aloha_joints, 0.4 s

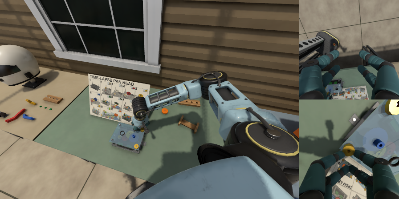R joints 74 46 -102 113 -117 72 166, 422 -148 87, 13 -1 -99, 5 100 0, 15, tips 17 -15 130, 19 16 131, -19 5 128, -19 -6 128. L joints 96 120 -67 126 -75 113 44, 237 472 371, 0 0 -100, 82 57 0, 40, tips 19 28 131, 19 -28 131, -19 -28 131, -19 27 131. Torso joints 797. Base. Head -30 48. Camera 124 -38 675, 58 -34 -75, -50 -87 0
[1.670, 2.097, -1.176, 2.207, -1.313, 1.976, 0.764, 0.36, 0.019, 0.028, 0.131, 0.019, -0.028, 0.131, -0.019, -0.028, 0.131, -0.019, 0.027, 0.131, 1.292, 0.797, -1.773, 1.970, -2.049, 1.252, 2.901, 0.13, 0.017, -0.015, 0.130, 0.019, 0.016, 0.131, -0.019, 0.005, 0.128, -0.019, -0.006, 0.128, 0.797, 0.000, 0.000, 0.000, -0.524, 0.838]

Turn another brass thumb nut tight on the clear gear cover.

[1.671, 2.103, -1.177, 2.209, -1.313, 1.976, 0.760, 0.36, 0.019, 0.028, 0.131, 0.019, -0.028, 0.131, -0.019, -0.028, 0.131, -0.019, 0.029, 0.131, 1.282, 0.796, -1.764, 1.975, -2.048, 1.278, 2.990, 0.00, 0.019, -0.010, 0.129, 0.018, 0.006, 0.127, -0.019, 0.003, 0.127, -0.019, -0.004, 0.127, 0.797, 0.000, 0.000, 0.000, -0.523, 0.838]
